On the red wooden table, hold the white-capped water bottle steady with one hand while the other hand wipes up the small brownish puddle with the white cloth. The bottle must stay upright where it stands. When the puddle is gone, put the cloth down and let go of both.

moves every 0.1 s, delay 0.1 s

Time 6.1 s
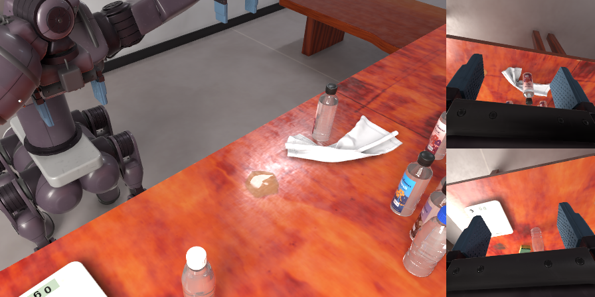C542 R431603387499600500576500565094e379597331 L511600493497600500576502565094e493594567

hold
R503503496499499498500e496498499 L503503495500497499500
R508508490497498495500e489494497 L508507488500493499500e500489497
R513512483494496492500e482490495 L514512481500488498500e503485492
R516515478492495490500e478488494 L518516476499484497496
R518517475492494488500e476489495 L520518473499483497500
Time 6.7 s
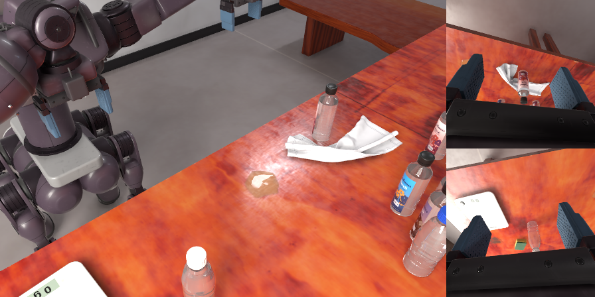C542 R436608381510599492573498569094e373593329 L516605486500600499564500577090e496590564

R519518474492493488500e477493495 L520519471499482497500
R519517474491494487500e482502495 L520518471499482497500
R519517474491494487500e486510495 L520519472499482497500
R520518474492494488500 L520519471499482497500
R520518474492494488500 L520518471499482497496
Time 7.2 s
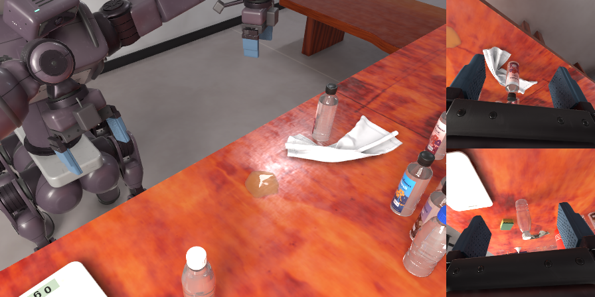C542 R447618366534592480563494577094e364595326 L527615471506600499535499594090e504588552

R520517475491494487500 L520518472499482497500
R519517475491494487500 L520518472500482496495
R519518475492494487500 L521518471500482496506
R519518475492494488500 L521518471499482497500
R519517476491494488500 L520518472499482497500
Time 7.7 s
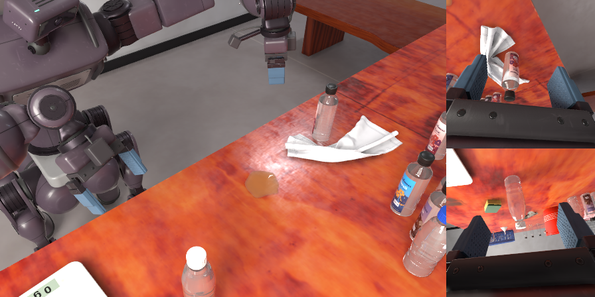C542 R457627353556578472552493585094e357605324 L538625455511599501502498600085e513589536

R519516476491494487500 L519518473499482496497
R518516476492493487500 L519518472499482496500
R518517475492493487500 L520518471499482497495
R519517475491494487500e492517500 L520519472499482497505
R519517476491494488500 L520519472499482497500
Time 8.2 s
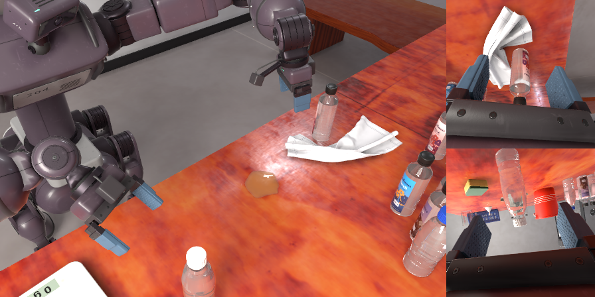C542 R467636340575558469540497592094e352615323 L548635440516599505468500595080e518592519

R516514480493495489500 L518516476499484497500
R512512484495496491500 L514512480500488497500
R508507490497497494500 L509507487500492498500
L503502495
hold
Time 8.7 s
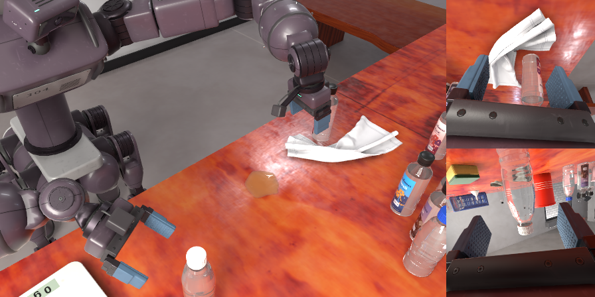C542 R473641333584545470534500594094e351621324 L554641431518598508450502586080e520594508

R500500500
hold
hold
R510504497 L502512501
R521510492 L505526503
